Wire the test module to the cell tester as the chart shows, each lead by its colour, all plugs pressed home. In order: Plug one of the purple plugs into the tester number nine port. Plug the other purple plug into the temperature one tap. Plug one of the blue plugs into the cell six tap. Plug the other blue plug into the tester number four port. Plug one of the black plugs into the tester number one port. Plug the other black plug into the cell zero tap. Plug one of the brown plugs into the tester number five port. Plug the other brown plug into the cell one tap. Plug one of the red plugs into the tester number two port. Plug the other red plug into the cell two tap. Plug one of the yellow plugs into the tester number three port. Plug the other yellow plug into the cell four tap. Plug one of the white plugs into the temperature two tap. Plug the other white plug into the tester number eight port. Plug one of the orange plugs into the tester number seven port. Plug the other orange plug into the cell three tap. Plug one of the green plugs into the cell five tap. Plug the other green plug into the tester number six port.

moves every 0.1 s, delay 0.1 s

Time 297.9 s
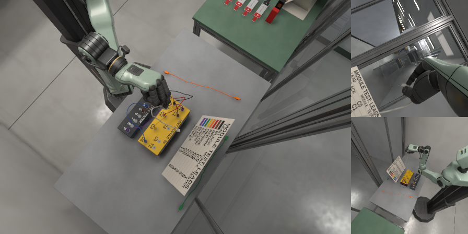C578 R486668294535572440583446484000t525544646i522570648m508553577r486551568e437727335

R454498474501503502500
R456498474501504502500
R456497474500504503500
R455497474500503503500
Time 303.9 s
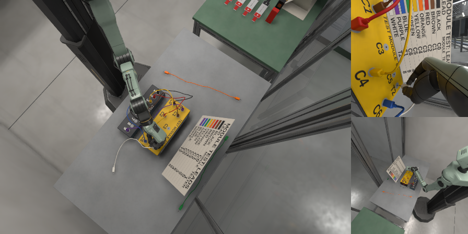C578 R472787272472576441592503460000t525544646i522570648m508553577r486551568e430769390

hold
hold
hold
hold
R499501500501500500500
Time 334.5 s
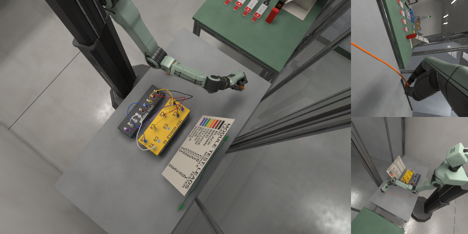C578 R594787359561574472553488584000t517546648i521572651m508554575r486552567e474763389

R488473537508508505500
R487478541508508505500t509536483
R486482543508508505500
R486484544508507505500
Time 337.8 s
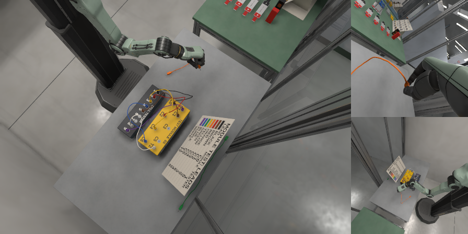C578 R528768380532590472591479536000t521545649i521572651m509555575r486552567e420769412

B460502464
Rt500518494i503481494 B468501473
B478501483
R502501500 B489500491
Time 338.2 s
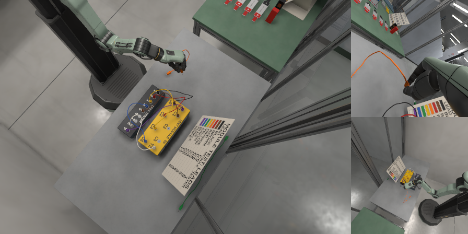C578 R506767374529590469594479526000t520545649i521573651m509555575r486552567e402769418

hold
R503502499
hold
hold
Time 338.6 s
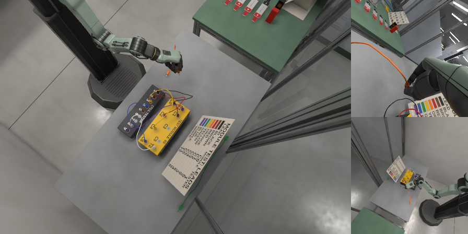C578 R503768374528591469595479525000t519546649i521573651m509555575r486552567e400769420

hold
hold
hold
R501500501
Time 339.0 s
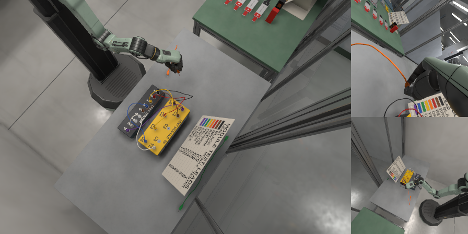C578 R503768374529590468595479525000t519546649i521573651m509555575r486552567e400769419

R500497509502501500500
R500494519503503500500
R502491531505505501500
R503489541507506501500t503520493i503479493
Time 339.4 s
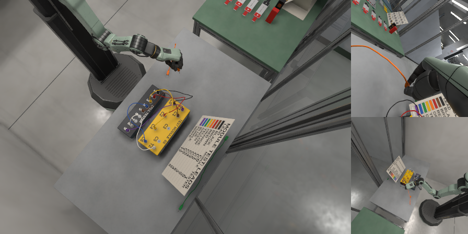C578 R503766378528591470595478522000t519546649i521573651m509555575r486552567e400769421

R503487547508506501500t504523491i505476491
R503487549509506501500t504527489i505472489
R503486550509506501500t504530487i505469487
R503486550509506501500t506532485i504466484
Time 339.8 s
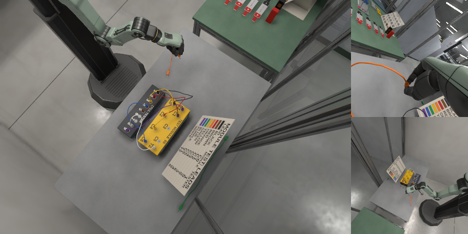C578 R504761398524595479597478510000t518546649i524572651m509555575r486552567e401769426

R503486550509506501500t507535483i506463482
R504486550508506501500t508535483
R504485551508505500500
R503485551508505500500
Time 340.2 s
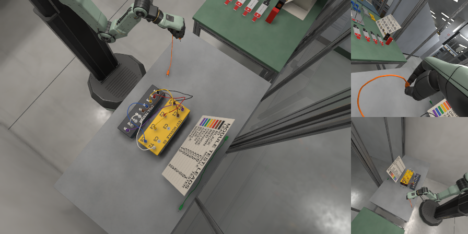C578 R505755421521597488598479498000t517547648i521572651m509555575r486552567e406769432

R502486550508505500500
R500486548508505500500
R491488537508505501500
R482492521508504500500
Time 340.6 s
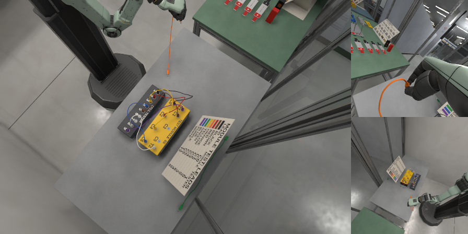C578 R505748446521598499597480486000t517547648i521572651m509555575r486552567e412767441

R477500491508504500500
R475506464508504500500
R477510451508504501500t509532485i507466484
R480511451507503501500t509535483i507463482
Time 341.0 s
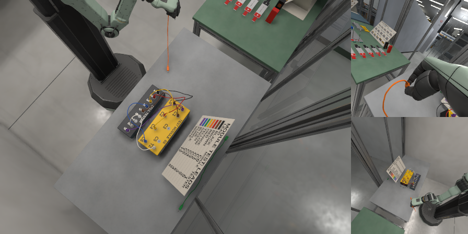C578 R495748440521597510596481477000t517547648i521572651m509555575r486552567e402770435

R482511454506503500500
R482510457505503500500
R482509457505503500500
R482509457505503500500
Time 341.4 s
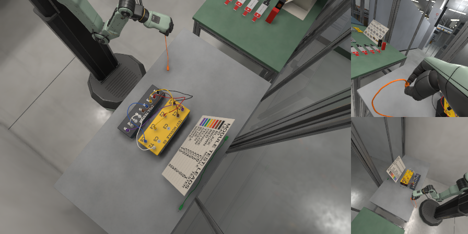C578 R488753422522596518595484472000t518547648i522572651m509555575r486552567e395771431

R482510456505503500500
R482511456505503500500
R482511455506503500500
R481511454506503500500
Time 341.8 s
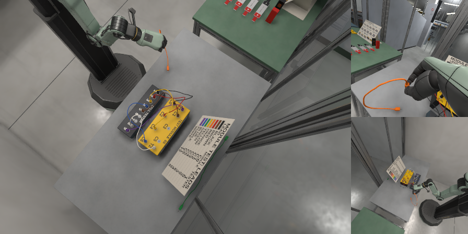C578 R479757400523594526593486466000t518547648i522572651m509555575r486552567e389772425

R480511452505502501500
R480511450505502501500
R480511450505502500500t509535483
R480511451505502500500
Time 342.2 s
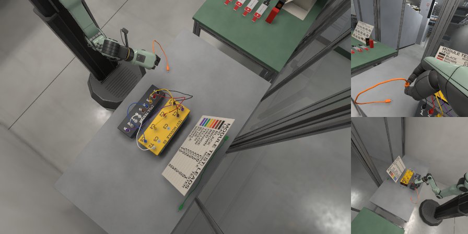C578 R471762381524591533592490462000t518547648i522572651m509555575r486552567e388771420

R480511452505502500500
R480511451505501500500
R480511451504501501500
R480511451504501501500
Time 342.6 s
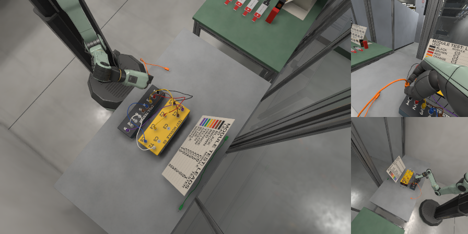C578 R463766360526588541591492460000t518547648i522572651m509555575r486552567e388769409

R480511451504500500500
R480512451504500500500
R480513451504500500500t510535483
R481514453504500501500
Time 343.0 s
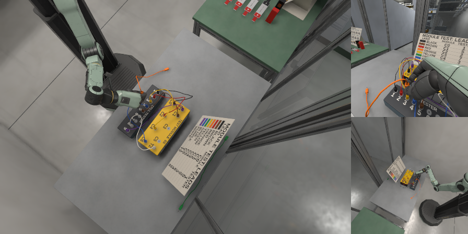C578 R453772335526584548591496459000t518547648i522572651m509555575r486552567e387761390

R482516455504500501500
R484519461503500501500
R486521466502500501500
R489525473501500500500
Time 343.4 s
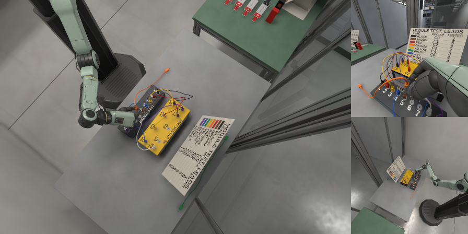C578 R445780316525580555592499460000t520546648i522572651m509555575r486552567e386752375

R493531482501500500500t504535483i506462481
R497531490
R499523496500500501500
R500513499
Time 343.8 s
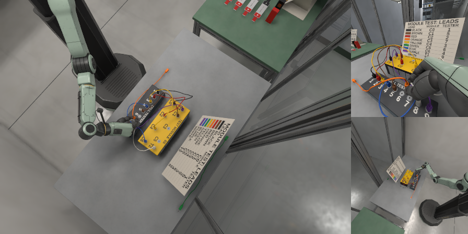C578 R442791309525578557592499460000t518547648i522572651m509555575r486552567e385748370

R500506500
Rt507533485i506464483
Rt506526489i504470487m500500499r500500499
Rt505519493i503477491
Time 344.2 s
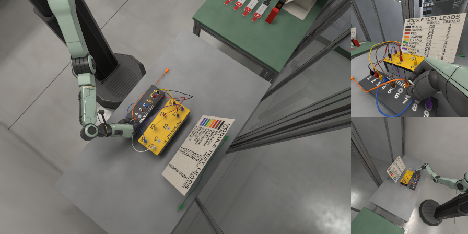C578 R442795309524578557592500461000t516547648i522572651m509555575r486552567e385748369

Rt505516495i503480493
hold
Ri502480493m500500501r500500501
hold
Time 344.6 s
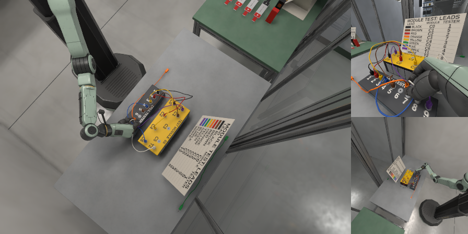C578 R442795309524579557592500460000t517545649i523572651m509555574r486552566e385748370

hold
hold
hold
hold
hold
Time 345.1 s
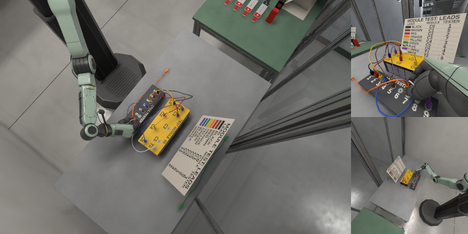C578 R442795309524579557592500460000t517545649i521572651m509555575r486552567e385748370

hold
R499503501499500500500
R498507501
R498508501
R498506500
R499503500499500501500
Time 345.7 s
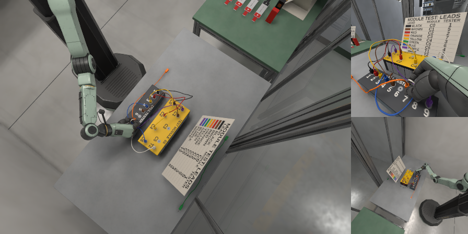C578 R441797309524579556592500460000t517545649i521572651m509555575r486552567e385748370

hold
R500500500500500500500
hold
hold
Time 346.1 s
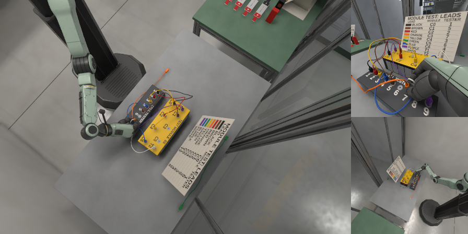C578 R441798309524580555592500461000t517545649i521572651m509555575r486552567e385748370

hold
R499501501
R499502501
R499503500
R500504500
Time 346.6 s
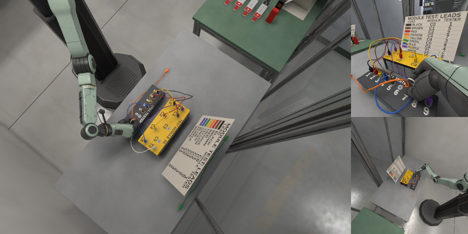C578 R441798309524580555592500461000t517545649i521572651m509555575r486552567e385748370

R500505500t505522492i504477491
R500506500t505526490i505473489r500499500
R501506499t506529488i506470487
Rt506532486i506467485
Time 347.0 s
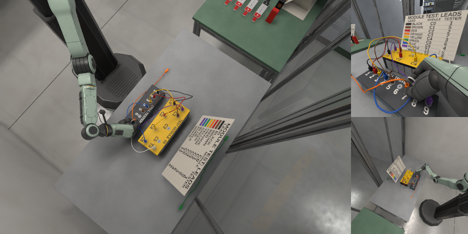C578 R441800309523580555592500461000t517545649i522571651m509555575r486552567e385748370

Rt506536484i506464483
Rt506537483i507463482
hold
hold
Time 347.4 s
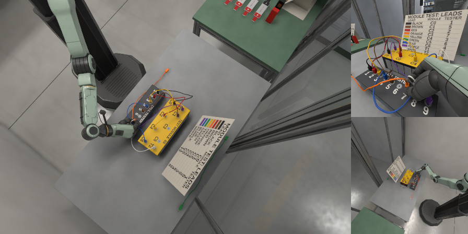C578 R441800309523580555592500461000t517545649i522571651m509555575r487552566e385748370

R501506501
R501510501
R501511501
hold
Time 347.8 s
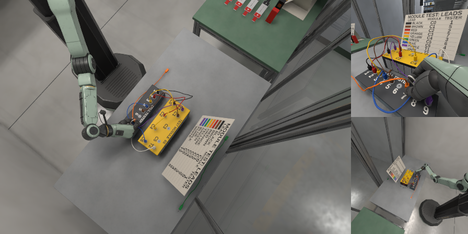C578 R441801309523580555592500461000t517545649i522571651m509555575r487552566e385748369

hold
R500510502
R500513503
R500515503
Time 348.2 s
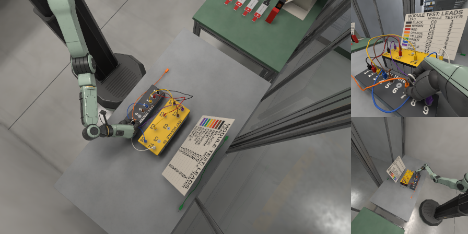C578 R441802309523580555592500461000t518545649i522571651m509555575r487552566e386747369

R500517503
hold
hold
R500509502
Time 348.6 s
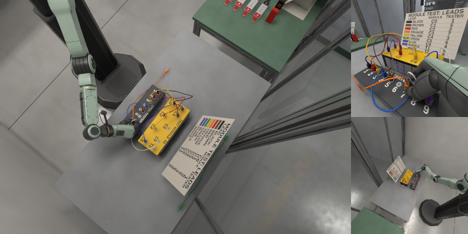C578 R441803309523581554592500462000t518545649i522571651m509555575r487552566e386747369

R500505501
R500502501
R500499500
R500499500
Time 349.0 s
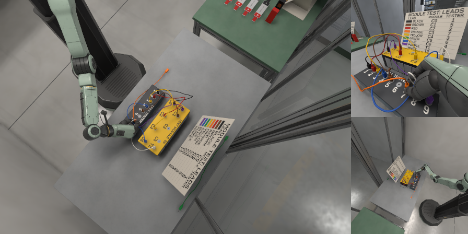C578 R442803309522581555592501461000t517545649i522571651m509555575r487552566e386748369

R500499499
hold
hold
hold
R500502499t507533485i506467484m500499502r500499502
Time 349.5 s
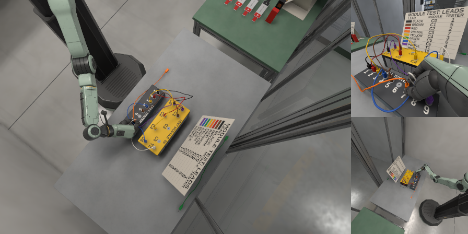C578 R442803309522580555592501461000t517545649i522571651m509555575r487552566e386747369

R500504499t504517493i502482492m500500502r500498506
Rt503497499i500500498m500497508r500498509
R499503499t502490500i499507500m499499512r500497512
R498498497501501499500t502489500i499508500m499499512r500497510
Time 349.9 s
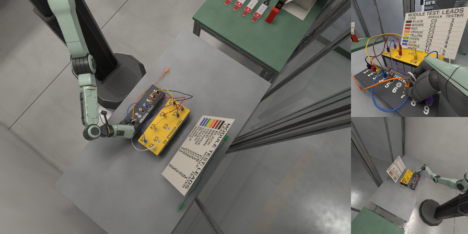C578 R442803309523581555592501461000t518543648i521571650m509553578r487551570e386747369

R497493496t501491500i499507500m499501509r499498511
R496488494t501497500i500502500m500501504r499500509
R496484492t500501500m500501500r499501507
R497485492i500499500m500500499
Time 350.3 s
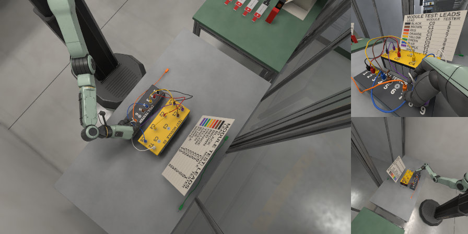C578 R441799307523581554592500461014t520533648i521579650m508553591r486548582e385746368

R498489494r500500498
R498494498i500499500r500500496
Rr501500496
hold
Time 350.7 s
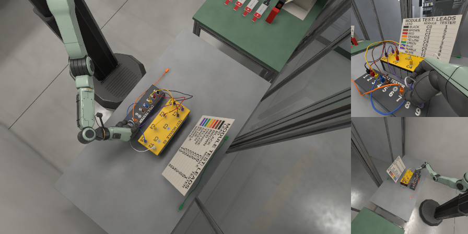C578 R439794304524580555592500460012t520534648i521578650m508553590r486549582e385744366

Rr500500499
R500498499t500497500i499502500
R500491498
R501483498
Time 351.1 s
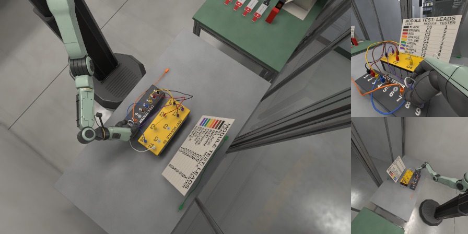C578 R439793304524580555592500460014t519533648i520579650m508553590r486549580e385744365

R504478507500501500500
R509477518501502501500
R513478526501502501500
R515479532501502501500
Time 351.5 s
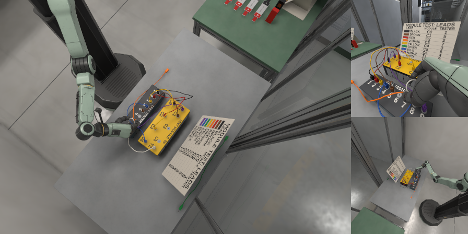C578 R443782310524580555591501458016t519531648i520580650m508553590r486549580e386750372

R517482536502503501500
R519484540502504501500
R520486543502504501500
R521489544502504501500
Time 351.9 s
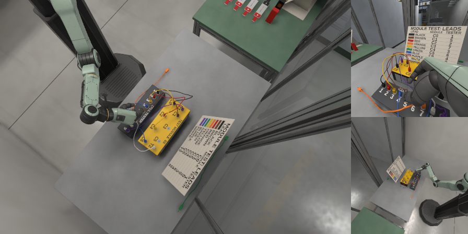C578 R450776325526580554588503453016t519531648i520580650m508553590r486549580e387757382

R521493545502505501500
R521496546502505500500
R521499545503505500500
R521502545503506500500
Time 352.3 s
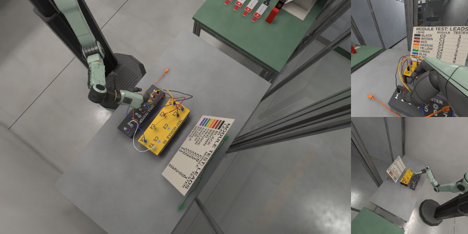C578 R459773345529580553584505446016t519531648i520580650m508553590r486549580e388765398

R521506545502506499500
R520511544502506499500
R519515543502507498500
R519520541502508498500
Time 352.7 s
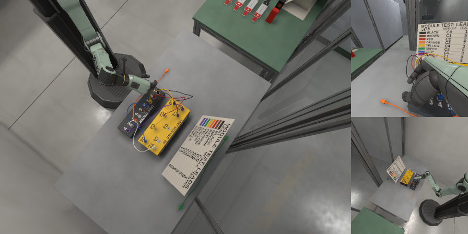C578 R468776365534578552579507438016t519531648i520580650m508553590r486549580e386771415

R517525539503508497500
R515531536503507496500
R514536532503508495500
R511540527503508495500
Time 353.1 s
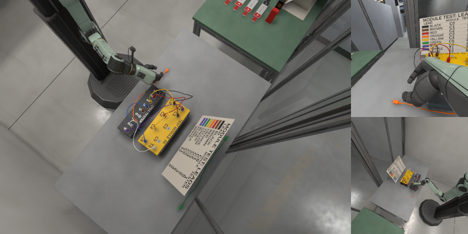C578 R477790384545574551570506429016t519531648i520580650m508553590r486549580e375773437

R508543521503508494500
R505542514503507494500
R503538509502505495500
R501529504501503497500
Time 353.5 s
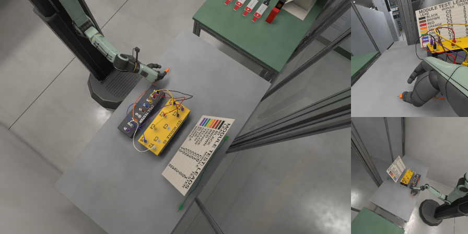C578 R480807391555568549564504423016t519531648i520580650m508553590r486549580e366773445

R500518500
R500509499
hold
R500500500
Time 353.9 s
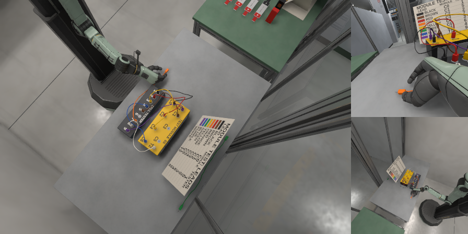C578 R480812391556567549563504422016t519531648i520580650m508553590r486549580e366773446

hold
hold
R503504501501497499500
R506508502502494499500
R507511503501494499500
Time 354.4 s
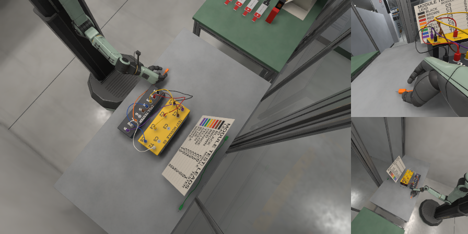C578 R481813392555566551565504424016t519531648i520580650m508553590r486549580e367773445

R508512505500496499500
R507512506500498499500
R506510506
R503506504
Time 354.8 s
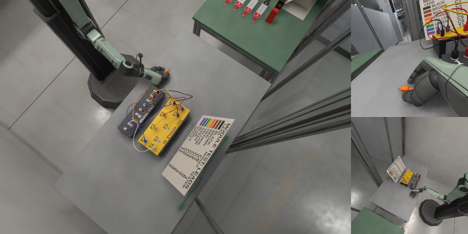C578 R484819394553565555569504428016t519531648i520580650m508553590r486549580e369773442

hold
R500503501i500502500
Ri499502500
Rt500502500i500500501
Rt500505500i500497500
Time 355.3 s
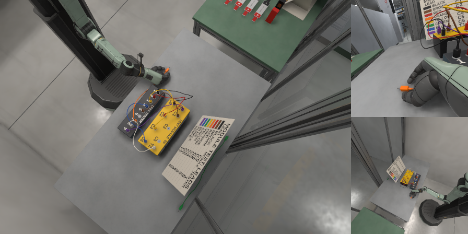C578 R485819394554565554569503428015t520532648i521579650m508553590r486549580e369773442

R500503501501499501500
Rt499504500i500495500
Rt499504500
Ri500496500
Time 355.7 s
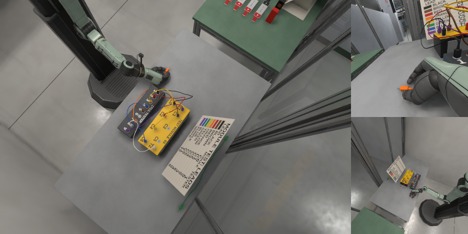C578 R485819394553565555570503428008t520537649i521575650m508553590r486549580e370773442

Rt499504500i500495500
Rt499504500i500495500
Rt499504500i500495500
Rt499505500i500494500
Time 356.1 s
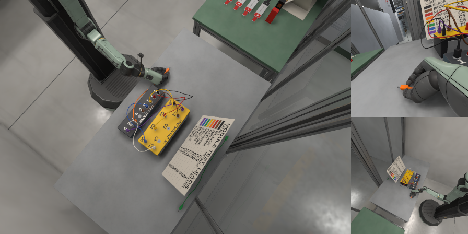C578 R485819394553565555570504428003t520540649i521571651m508553590r486549580e370773442

Rt500507498i501492498m500500499r500500499
Rt501522492i504477491m500500496r500500497
Rt503535485i507465483r500500496
Rt503539483i507463481m500500496
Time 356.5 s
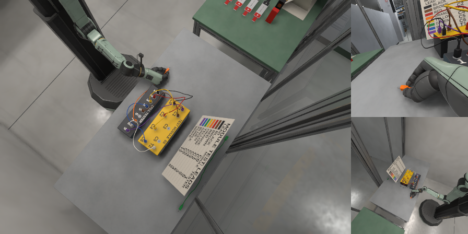C578 R485819394553565555570504428000t521542649i522568650m508553587r486549577e370773442

Rm500500496r500500497
Rm500500496r500500497
Rm500500496r500500497
Rm500500496r500501497
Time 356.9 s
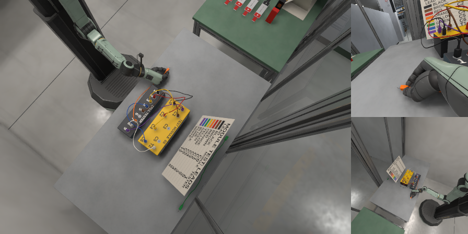C578 R485819394553565555570504429000t521542649i522568651m508553583r486549574e370773442

Rm500500496r500501497
Rt506537483r500500497
hold
Rt507536483
